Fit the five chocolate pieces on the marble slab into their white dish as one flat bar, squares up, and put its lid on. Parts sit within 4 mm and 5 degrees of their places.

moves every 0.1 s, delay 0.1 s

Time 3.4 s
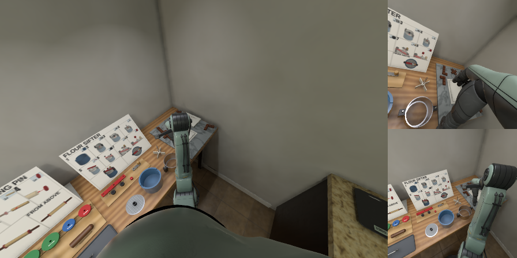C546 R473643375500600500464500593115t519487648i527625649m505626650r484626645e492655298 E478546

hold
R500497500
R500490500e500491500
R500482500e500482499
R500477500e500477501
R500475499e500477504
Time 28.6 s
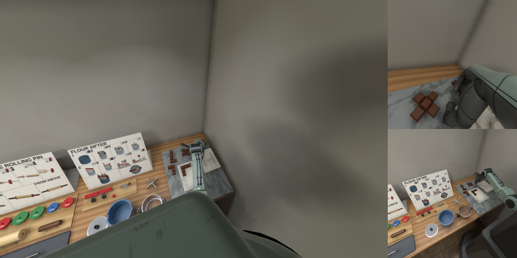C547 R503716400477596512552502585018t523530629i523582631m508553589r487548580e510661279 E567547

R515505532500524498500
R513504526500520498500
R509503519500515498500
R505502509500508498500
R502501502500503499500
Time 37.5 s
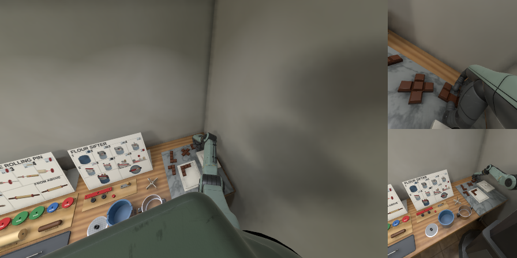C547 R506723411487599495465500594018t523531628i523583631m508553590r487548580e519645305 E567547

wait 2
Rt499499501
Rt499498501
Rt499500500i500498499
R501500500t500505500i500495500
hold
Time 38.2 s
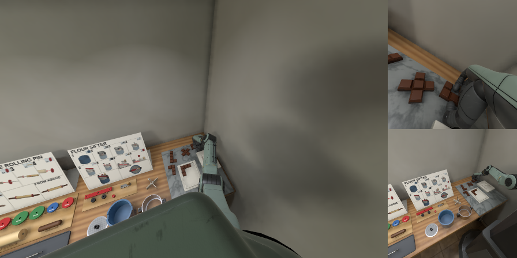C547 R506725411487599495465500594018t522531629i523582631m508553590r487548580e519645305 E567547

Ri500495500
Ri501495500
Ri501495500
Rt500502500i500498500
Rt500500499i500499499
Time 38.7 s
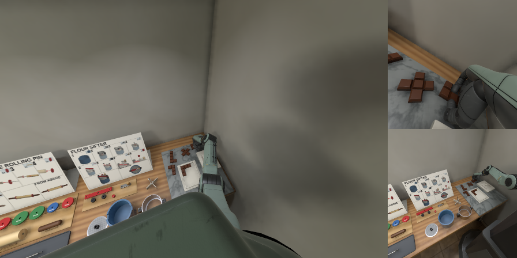C547 R506725411487599495465500594009t522535629i524575631m508553590r487548580e520645305 E567547

Rt500502498i500497498m500500497r500500498
Rm500499496r500500496
Rt501504499i501496499
Ri501495498m500500496r500500496
Rt501505498i501494498m500500496r500500497
R500498500i501494498m500500496r500500497
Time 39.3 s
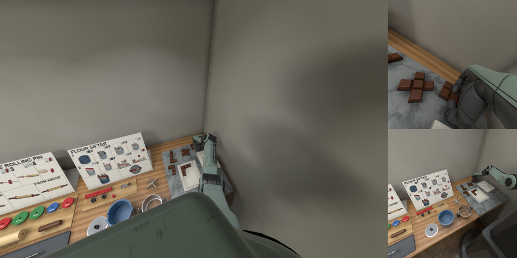C547 R506725411487599495465500594008t522535629i524574631m508552585r487548575e519645305 E567547

R500495500t501506498i501493498m500500496r500501497
R500490500
R499487499t500506497m500500496r500501497
R499485500
R500487500m500501498r500501497
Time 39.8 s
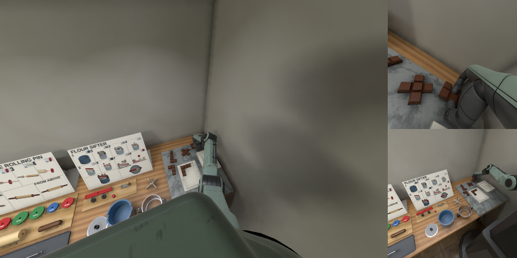C547 R506721411487599495466500594008t523535629i524574631m508552579r487550571e519646303 E567547

R501492500
Rm500502499r500502499
R500500500
hold
R500499498
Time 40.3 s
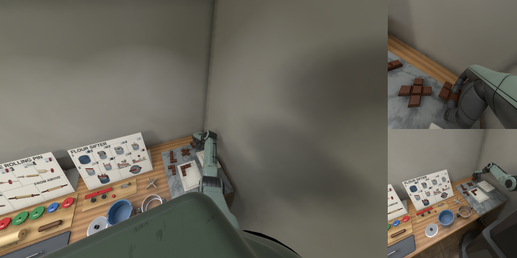C547 R506717411487599495465500594009t522536629i524574632m508554576r487552568e519647303 E567547

R499496490
R498494479
R496493468
R495493460
R495494456500500501500
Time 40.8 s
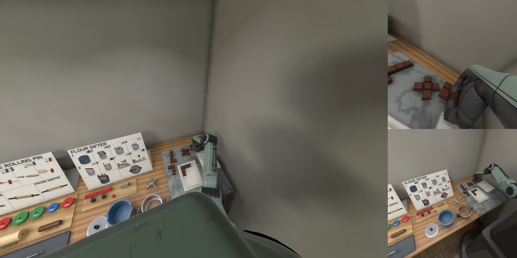C547 R505715400487599495466500594009t522536629i524574632m508554576r487552568e518654293 E567547

R495496451
R494498445499501501500
R494500442
R494501441
R494503441499500501500
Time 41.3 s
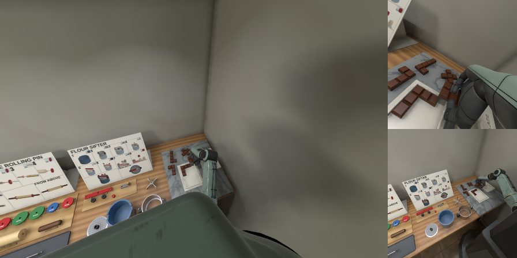C547 R502713371486599497467499594009t522536629i524574632m508554576r487552568e515665264 E567547

R493506441
R493508441499500501500
R494509444
R495508458499500501500
R497506474
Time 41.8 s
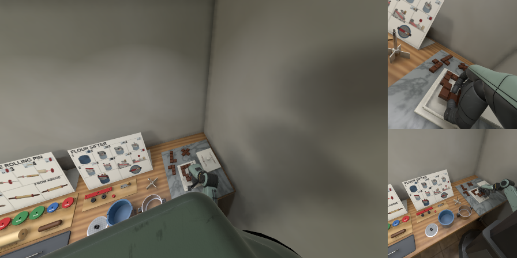C547 R498716340485599497468498595009t522536629i524574632m508554576r487552568e511668232 E567547

R499503489
hold
hold
hold
R500502500499501500500
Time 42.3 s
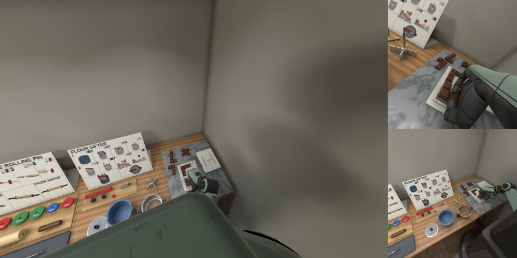C547 R497717335485599496467499595009t522536629i524574632m508554576r487552568e510667225 E567547

R500505500
R500506501500500501500
R500507501t500506498i501493496r500500499
R500506500
R500505499
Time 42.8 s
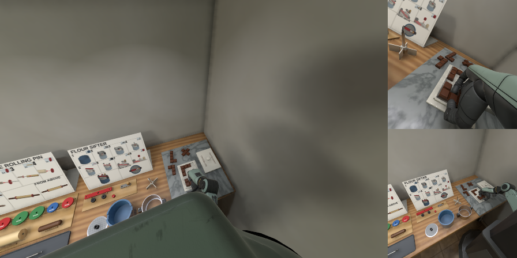C547 R497721336484599495468499595009t522535629i524574631m508554576r487552567e510667226 E567547

R500504499
R499502499
hold
hold
hold
R500502499t501503499i501497498
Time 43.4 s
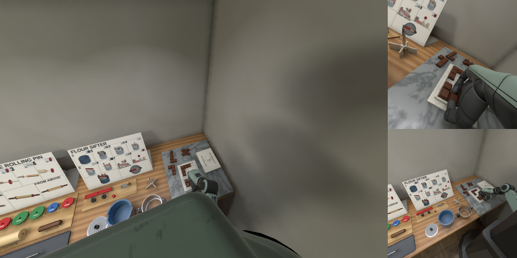C547 R497722336484599495468499595010t522535629i524574631m508554576r487552567e510667226 E567547

R500503500t500499500i500499500
R500502500i500501500
hold
R500500500t500498501i500502500
R500499500t500497501
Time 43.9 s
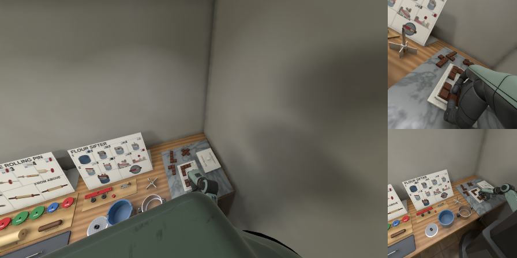C547 R497722336484599495468499595010t522535629i524575631m508554576r487552567e510667226 E567547

R500494499t500493501i499505500m500500501r500500501
R499489500t500491501i499507499m500499506r500498506
R494486507500494499500t500497499m500498509
R486486517501487497500t500502499m500498509r500499506
R477489530502478495500m500500507r500499506
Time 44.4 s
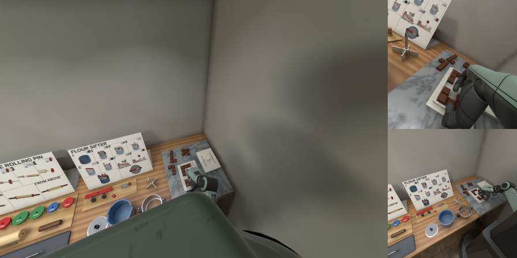C547 R495717338486599495462499593021t522527629i523582630m508552583r487550572e511667228 E567547

R469493539503470494500r500499506
R465496543504466495500r500499504
R465499542505466496500m500500501
R466501540506467496500
R468503539507468497500r500500501
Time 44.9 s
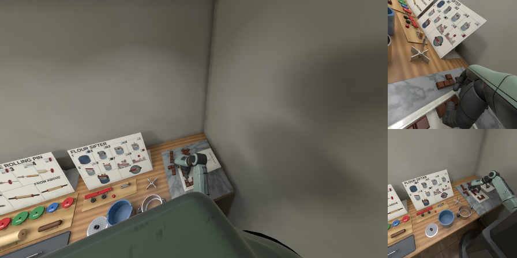C547 R479715359499600498417500556018t522530629i523583630m508553589r487549579e512666258 E567547

R470503537507470499500
R475503532506474500500
R478504527505477500500
R480505525505479500500
R482504523505481500500
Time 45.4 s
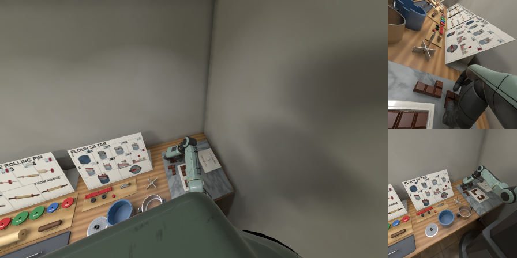C547 R464717378501600508400500507018t522530629i523583630m508553589r487549580e506656288 E567547

R485503519504484501500
R491502512503491501500
R497500504502497500500
hold
hold
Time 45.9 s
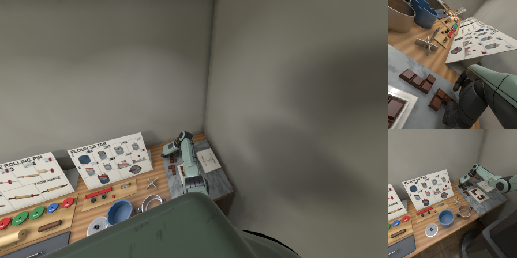C547 R458718385498599514401500487018t522530629i523583630m508553589r487549580e502647302 E567547

hold
R500501501
R500502501
R500507500
R500511500
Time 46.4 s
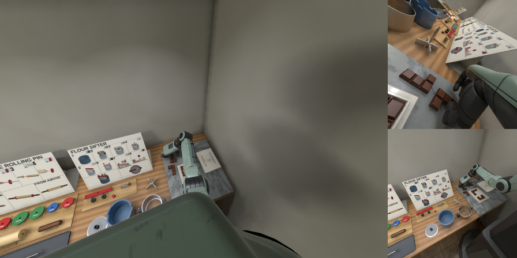C547 R459719385498599514401500487018t522530629i523583630m508553589r487549580e502647302 E567547

R500512500
R500511500
R500507500
R500503500
R500501500
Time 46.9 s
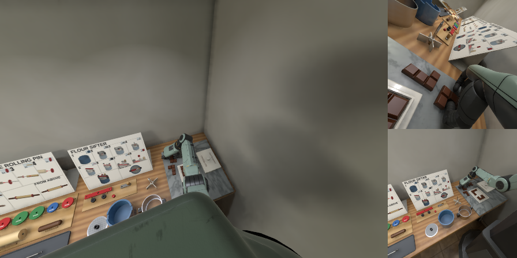C547 R459725385498599514401500487018t522530629i523583630m508553589r487549580e502646304 E567547

hold
hold
Rt500502500i500498500
Rt500505500i501495500
hold
Ri501495500
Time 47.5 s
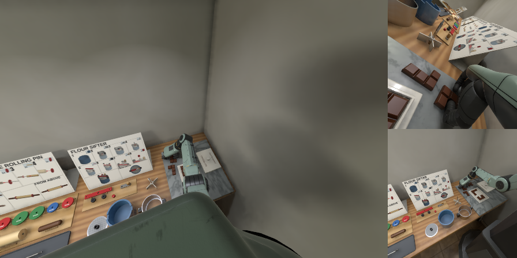C547 R458725385498599514401500487014t522533629i523580630m508553589r487549580e502645304 E567547

Ri500495500
Rt500501500i500495500
Ri499500500
Rt500500499i500499499r500500499
Rt501502498i501497498m500500497r500500497
Rm500500496r500500496
Rt500503499i500496499r500500496
